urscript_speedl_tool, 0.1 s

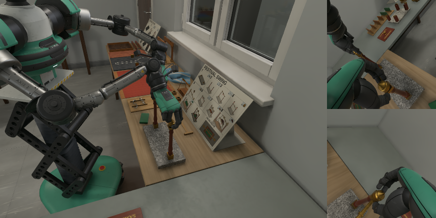R 35 473 583, 0 100 0, 63 0 -77, 29, tips 15 24 124, 24 69 126, 6 68 125, -10 42 57, -22 41 52. L -34 474 791, 0 100 1, 1 -1 100, 29, tips 15 -25 124, 24 -69 125, 6 -69 125, -10 -42 57, -22 -41 52. Base. Camera 697, 1 58 82, 100 -1 0

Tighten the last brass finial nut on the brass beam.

speedl(in_tool([0.000, 0.000, 0.000, -0.01, -0.02, -1.62]), a=5) # right
rq_move(167) # right
set_thumb([0.000, 0.000, 0.000]) # right
set_index([0.000, 0.000, 0.000]) # right
set_middle([0.000, 0.000, 0.000]) # right
set_ring([0.001, -0.011, 0.002]) # right
set_little([0.000, 0.000, 0.000]) # right
speedl(in_tool([0.004, -0.002, 0.001, 0.00, 0.00, -1.64]), a=5) # left
rq_move(168) # left
set_thumb([0.000, 0.000, 0.000]) # left
set_index([0.000, 0.000, 0.000]) # left
set_middle([0.000, 0.000, 0.000]) # left
set_ring([0.000, 0.014, 0.020]) # left
set_little([0.000, 0.000, 0.000]) # left
set_base([0.000, 0.000, 0.00])
